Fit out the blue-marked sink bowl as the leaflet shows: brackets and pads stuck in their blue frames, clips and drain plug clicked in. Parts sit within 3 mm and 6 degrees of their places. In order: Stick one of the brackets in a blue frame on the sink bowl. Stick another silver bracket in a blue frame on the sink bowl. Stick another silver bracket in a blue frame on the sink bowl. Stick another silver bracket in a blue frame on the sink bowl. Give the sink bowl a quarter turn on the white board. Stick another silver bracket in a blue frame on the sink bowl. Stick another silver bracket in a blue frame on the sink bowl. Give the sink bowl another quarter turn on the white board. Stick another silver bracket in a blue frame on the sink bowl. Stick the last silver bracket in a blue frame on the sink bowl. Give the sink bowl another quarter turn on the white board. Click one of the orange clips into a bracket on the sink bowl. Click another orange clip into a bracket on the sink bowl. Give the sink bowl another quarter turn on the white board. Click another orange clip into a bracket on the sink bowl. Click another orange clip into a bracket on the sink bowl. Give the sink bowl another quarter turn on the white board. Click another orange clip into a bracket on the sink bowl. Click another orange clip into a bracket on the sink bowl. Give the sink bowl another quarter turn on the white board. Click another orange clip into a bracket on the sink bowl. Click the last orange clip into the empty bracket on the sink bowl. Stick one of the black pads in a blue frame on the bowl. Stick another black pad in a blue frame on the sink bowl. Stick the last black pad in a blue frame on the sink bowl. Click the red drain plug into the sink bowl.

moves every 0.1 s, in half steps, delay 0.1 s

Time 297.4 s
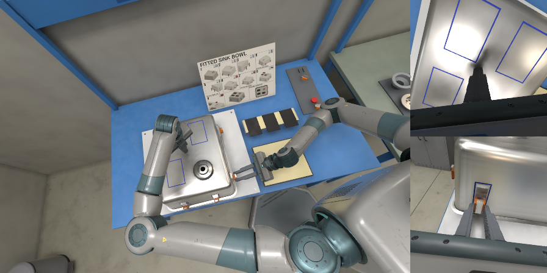C566 R505742297419555481477500597023e622711366 L448711323499600500570501572000e437652240

R480506497501500503500e486496497
R478506496e484498496
R478506496e485498495
Re488502493
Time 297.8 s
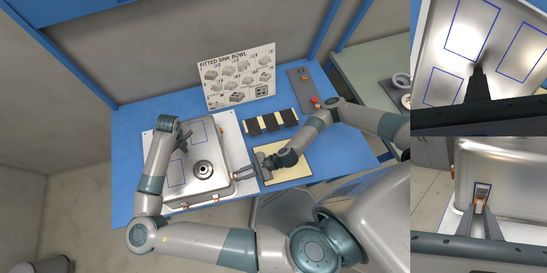C566 R504742297419555481477500597023e621711367 L448711323499600500570501572000e437652240

R484506498
R487504500
R492502499500500500500
R496502501
hold
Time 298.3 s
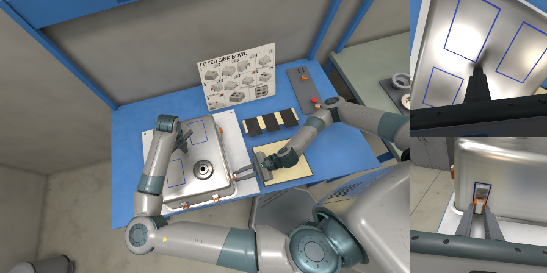C566 R504742297419555481477500597023e621711367 L448711323499600500570501572000e437651240

hold
hold
R494502500500500500521
hold
